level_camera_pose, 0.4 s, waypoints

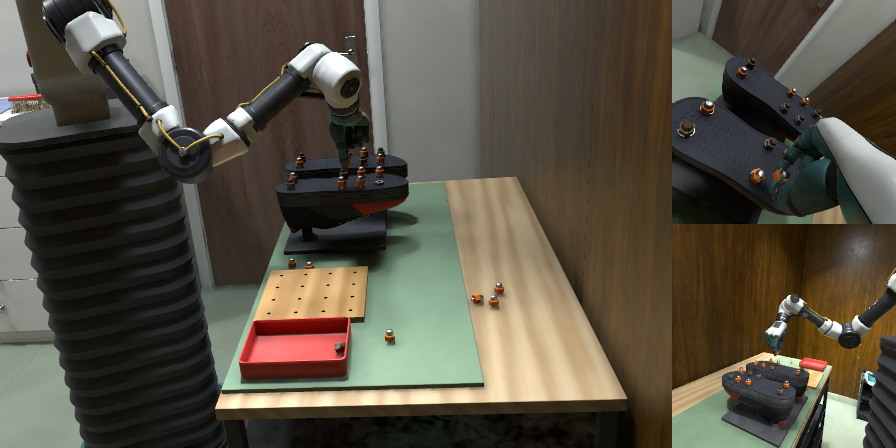R -20 434 1382, 0 100 -1, 11 1 99, 4, tips 15 34 124, 15 62 125, 6 45 63, -10 43 56, -22 42 51. Base. Camera 1439, -3 38 92, 100 9 0
R495608596500600499511501599004t500500500i500500500m500500500r500500500l500500500 B500500500

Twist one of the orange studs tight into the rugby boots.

R510608597501600500473500596000t501515495i502487496r500501500
